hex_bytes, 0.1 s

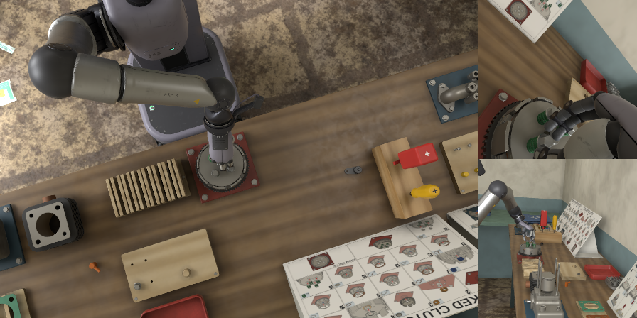R -28 1006 127, 0 100 1, 0 1 -100, 18, tips 13 24 105, 20 54 105, 5 55 105, -8 34 55. Base. Camera 1122, 0 99 11, 100 0 0

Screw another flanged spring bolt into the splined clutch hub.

8027FD7FC7FA814555CA8800800800800800800800800800800800800800800800
